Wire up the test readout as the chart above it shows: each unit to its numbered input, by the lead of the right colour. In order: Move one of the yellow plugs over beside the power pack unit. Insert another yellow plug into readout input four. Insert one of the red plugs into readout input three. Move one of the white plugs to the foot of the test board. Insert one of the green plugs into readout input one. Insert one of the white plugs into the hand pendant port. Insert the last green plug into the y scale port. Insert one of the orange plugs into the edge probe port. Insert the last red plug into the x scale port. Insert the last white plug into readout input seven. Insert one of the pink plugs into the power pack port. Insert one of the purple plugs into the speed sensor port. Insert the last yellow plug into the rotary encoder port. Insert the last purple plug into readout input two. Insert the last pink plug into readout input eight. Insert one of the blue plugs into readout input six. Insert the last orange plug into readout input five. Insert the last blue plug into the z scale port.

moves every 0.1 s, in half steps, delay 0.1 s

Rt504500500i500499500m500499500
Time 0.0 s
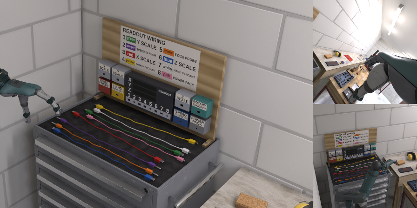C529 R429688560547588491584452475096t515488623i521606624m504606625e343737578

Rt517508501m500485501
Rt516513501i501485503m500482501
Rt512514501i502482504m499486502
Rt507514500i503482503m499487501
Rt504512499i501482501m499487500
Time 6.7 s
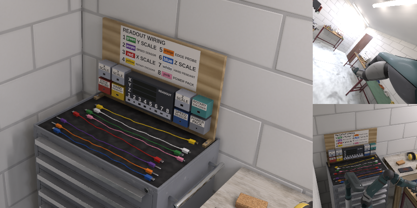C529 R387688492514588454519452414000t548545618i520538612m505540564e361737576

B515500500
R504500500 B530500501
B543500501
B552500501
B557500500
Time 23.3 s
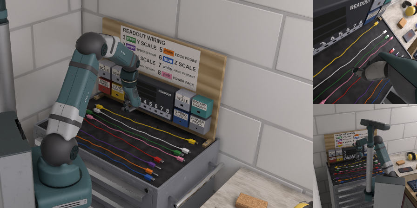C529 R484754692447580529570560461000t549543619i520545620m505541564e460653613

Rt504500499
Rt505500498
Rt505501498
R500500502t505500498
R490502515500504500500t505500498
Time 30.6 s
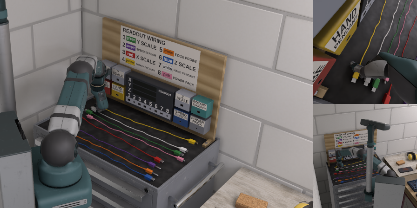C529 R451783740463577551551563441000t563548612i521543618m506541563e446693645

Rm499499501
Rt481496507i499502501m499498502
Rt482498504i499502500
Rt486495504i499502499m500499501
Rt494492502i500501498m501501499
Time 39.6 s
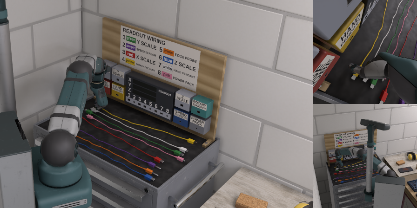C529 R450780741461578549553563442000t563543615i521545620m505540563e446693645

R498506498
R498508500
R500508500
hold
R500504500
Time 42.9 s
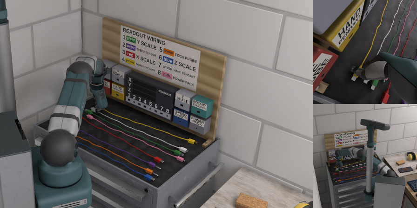C529 R450782740461578549553563442000t551544619i521544619m505540564e446694645

hold
Rt507505496i500501500m500500499
Rt506505497i500502501
Rt506504497i500503501
Rt506502497i500501500
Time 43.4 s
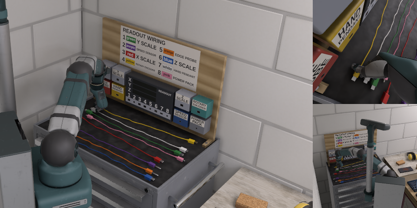C529 R450782740461578549553563442000t557550616i520546620m505540563e446694645

Rt503501498i500499499
Rt500500499m500501501
Rt498500501i500499500
hold
Rm500500501
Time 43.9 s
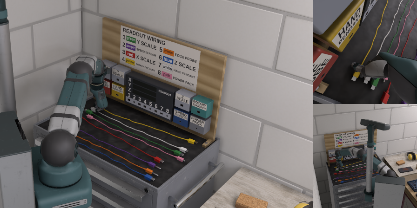C529 R450782741461578549553563442000t559551615i520545620m505541564e446694645

Rm499499501
Rt495492503m499498500
hold
Rm501499498
Rt499498501m501500499
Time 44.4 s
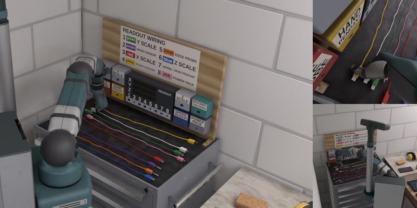C529 R450782741461578549553563442000t554543618i520545620m505539563e446694645

Rm501501500
hold
hold
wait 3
Rt495500501
hold
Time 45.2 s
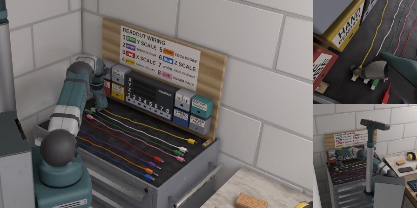C529 R450782741461578549553563442000t552544618i520545620m506540564e446694645

hold
Rt498500500
Rt501497500
Rt501495500
Rt501496499
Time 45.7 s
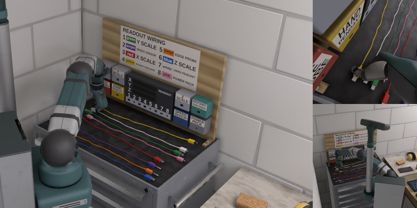C529 R450782741461578549553563442000t551540619i520545620m506540564e446694645

Rt501500498
Rt499502500
Rt498503501
hold
Rt497503501
Rt500507499
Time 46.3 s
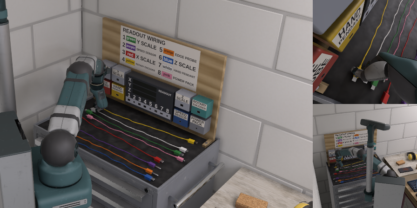C529 R450782741461578549553563442000t550542619i520545620m506540564e446694645

R500498498t499510497
Rt498511496
R500494500t499506497
R500492500t500501498
R500490500t500496500i500499499
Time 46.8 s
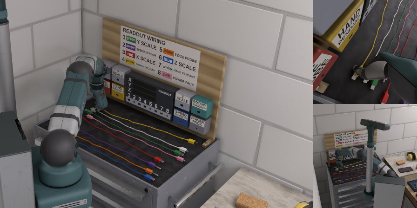C529 R450781740461578549553563442000t551550616i520546620m506540564e446693645

R500490500t501493501i500498499
R500490500
R500492498t500497503i500501501
R500494498t498499503i500501501
R500494500t497500502
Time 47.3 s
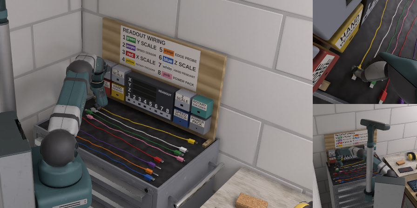C529 R450779740461578549553563442000t551543618i520545620m506540564e446692645

Rt498500501
hold
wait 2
Rt498502500i500498498
Rt505502498
hold
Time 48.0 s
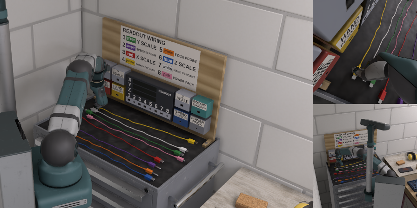C529 R450778740461578549553563442000t551545618i520543618m506540564e446692645

Rt505501498
Rt503501498
hold
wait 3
R500502498500498500500
R500504498500496500500
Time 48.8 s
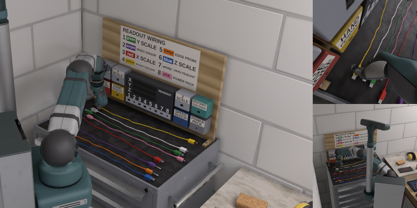C529 R450778740461578549553563443000t556546616i520543618m506540564e446692645

R500504500498494500500
R500506500498494500500
R500506500500496500500
R500506500500496500500
R500506500500498500500
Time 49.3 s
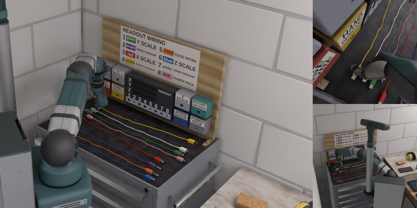C529 R449780740459578546555562444000t556546616i520543618m506540564e446693645

R500508500
R500508498
R500508498
hold
R500504500
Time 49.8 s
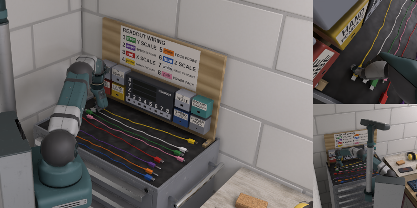C529 R449782740458578546556562445000t556546616i520543618m506540564e446694646

hold
Rm499501500
hold
hold
Rt494499503
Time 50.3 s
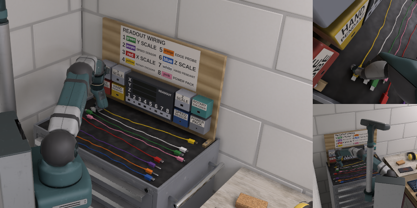C529 R449782740458578546556562445000t556546616i520543618m505541564e446694646

hold
Rt495500502m501500500
Rt500499500m501499500
Rt501494501m502499500
Rt501489501i500500499m501499500
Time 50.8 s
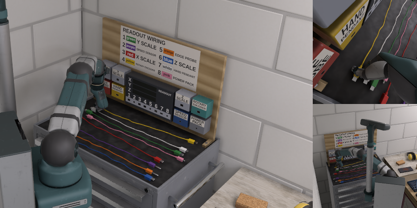C529 R449782740458578546556562445000t552544618i520543618m506540564e446694646

Rt502488501i499500499
Rt501499500m499500500
Rt497509499i500500501m498501500
Rt496511499m497501500
Ri501500501m498501500
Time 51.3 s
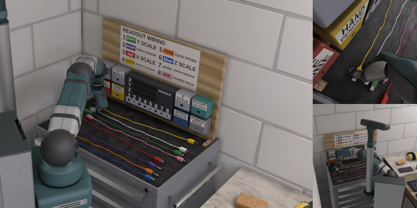C529 R449782740458578546556562445000t552540619i520543618m505540564e446694646

Rt498507498
Rt500505498m501501501
R502500500t501500500i500499499m502500501
Rt502495501i500499498m504500501
Rt503491502i500498498m504499500
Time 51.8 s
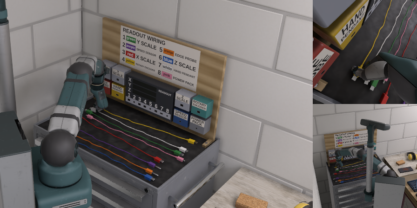C529 R450782740458578546556562445000t552544618i521543618m505541564e446694646

Rt504489502
Rt503496500i499500500m499499499
Rt501502499i500501501
Ri500501501m497500500
Rt498504500
